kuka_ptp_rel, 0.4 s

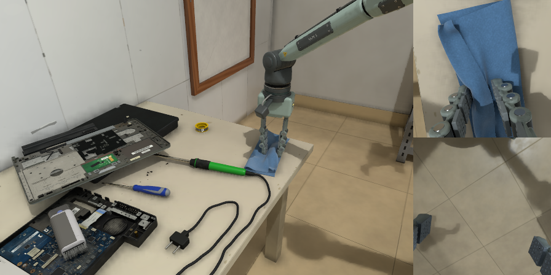R joints 99 5 -85 75 -82 97 -108, 548 90 189, 0 0 -100, 0 100 0, 116. L joints -47 123 -1 68 137 -56 -56, 495 636 21, 1 1 -100, 55 84 1, 30. Torso joints 19. Camera -154 906 465, 85 -12 -50, -17 -98 -5

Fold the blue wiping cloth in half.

L: PTP_REL {A1 0.21, A2 0.11, A3 -0.35, A4 0.52, A5 -0.76, A6 1.09, A7 0.65}
L: GRIP(36.1)
